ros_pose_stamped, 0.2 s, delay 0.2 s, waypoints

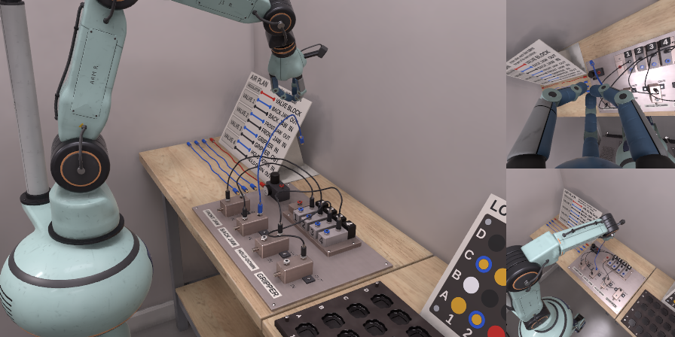R 534 -70 358, 40 23 -88, -76 -44 -47, 5, tips 0 -15 148, 6 4 146, -8 5 147. Camera -279 -1015 755, 53 73 -44, 81 -59 -2
pose: {position: {x: 0.5335, y: -0.0703, z: 0.3581}, orientation: {x: -0.841, y: 0.484, z: -0.120, w: 0.209}}
gripper: {position: 0.0049}
thumb: {thumb_x: 0.0000, thumb_y: -0.0148, thumb_z: 0.1479}
index: {index_x: 0.0061, index_y: 0.0036, index_z: 0.1456}
middle: {middle_x: -0.0081, middle_y: 0.0051, middle_z: 0.1467}

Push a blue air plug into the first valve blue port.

pose: {position: {x: 0.5474, y: -0.0388, z: 0.3775}, orientation: {x: -0.811, y: 0.481, z: -0.171, w: 0.287}}
gripper: {position: 0.0021}
thumb: {thumb_x: 0.0000, thumb_y: -0.0139, thumb_z: 0.1473}
index: {index_x: 0.0057, index_y: 0.0038, index_z: 0.1457}
middle: {middle_x: -0.0057, middle_y: 0.0032, middle_z: 0.1459}
